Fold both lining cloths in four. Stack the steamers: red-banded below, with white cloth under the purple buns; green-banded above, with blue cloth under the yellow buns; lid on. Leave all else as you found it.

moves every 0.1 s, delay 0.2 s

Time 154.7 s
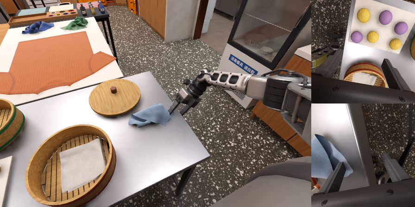C549 R522641358446580475573560533075e579563314 L378573252500600500458500591080e379528180 E476548

R505501502
R507501503
R507501503
R507501503
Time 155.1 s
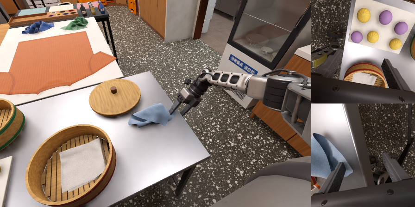C549 R524641359445580475573560533075e579563314 L378573252500600500458500591080e379528180 E476548

R507502503
R507502503
R507501503
R507501504
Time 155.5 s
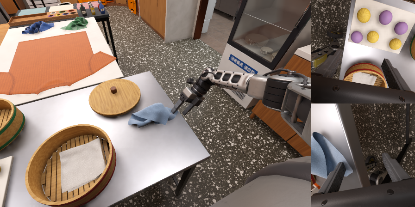C549 R527641360445580475573560533076e579563314 L378573252500600500458500591080e379528180 E476548

R507501504
R506501503
R506501503
R505502502
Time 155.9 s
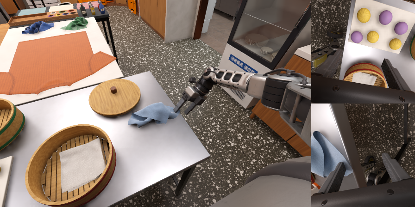C549 R530641362445580475573560533075e578563314 L378573252500600500458500591080e379528180 E476548

R504501502
hold
hold
hold
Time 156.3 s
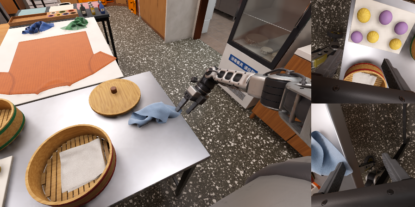C549 R532641362445580475573560533075e578563314 L378573252500600500458500591080e379528180 E476548

R502502501
R503501501500500500497
R502498501500500501507
R500495499499500502492
R497493498499501505500
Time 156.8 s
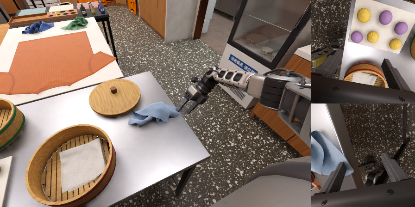C549 R533641363445579475572561533073e577563315 L378573252500600500458500591080e379528180 E476548

R496493498500502508490
R495493497500503509500
R493493497500504509491
R492494496500504509500
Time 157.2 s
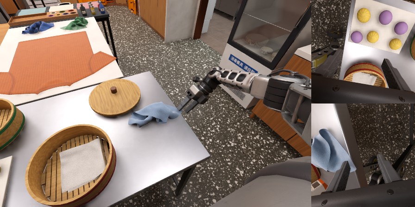C549 R532638362438574475567567531056e579563313 L378573252500600500458500591080e379528180 E476548

R491494495499504510489
R493496496499503508500
R494498497500502506500
hold
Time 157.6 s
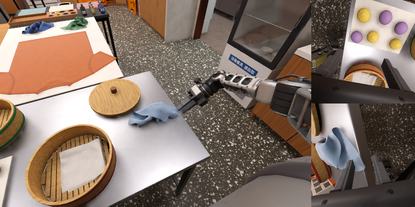C549 R528635360427565479559576527036e583565310 L378573252500600500458500591080e379528180 E476548

hold
R500500500
hold
R500500500500500500464
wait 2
